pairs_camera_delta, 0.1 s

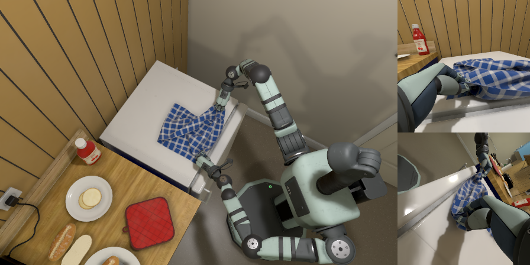R 123 -131 1562, -6 39 92, -43 82 -37, 0, tips 14 38 103, 18 49 106, 4 47 105, -11 42 102. L 20 99 1455, -4 -45 89, 93 32 20, 0, tips 11 -39 104, 18 -45 106, 3 -36 103, -11 -38 102. Camera 1417, 5 -39 -92

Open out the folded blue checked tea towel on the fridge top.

R: position x=+3 y=-3 z=+15 rotation rx=+0.3 ry=+0.0 rz=-0.2 thumb thumb_x=+1 thumb_y=+12 thumb_z=-5 index index_x=-2 index_y=-11 index_z=-4 middle middle_x=+0 middle_y=-4 middle_z=-2 ring ring_x=+0 ring_y=+0 ring_z=+0 | L: position x=-1 y=+1 z=+3 rotation rx=+0.0 ry=+0.0 rz=+0.1 grip=+1 thumb thumb_x=+4 thumb_y=-18 thumb_z=-8 index index_x=-2 index_y=+16 index_z=-7 middle middle_x=+1 middle_y=+2 middle_z=-1 ring ring_x=+0 ring_y=-1 ring_z=+0
